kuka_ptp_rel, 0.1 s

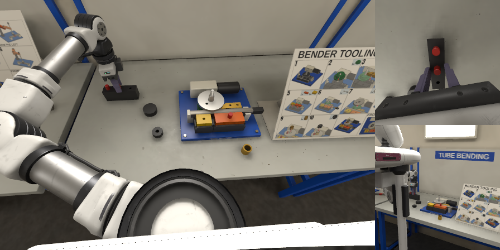R joints -69 96 85 87 85 95 62, 753 244 65, 0 1 -100, 98 18 0, 34. Torso joints 535. Base. Head -4 56. Camera 241 -5 514, 56 -4 -83, -7 -100 0

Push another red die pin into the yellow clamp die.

GRIP(0.0)
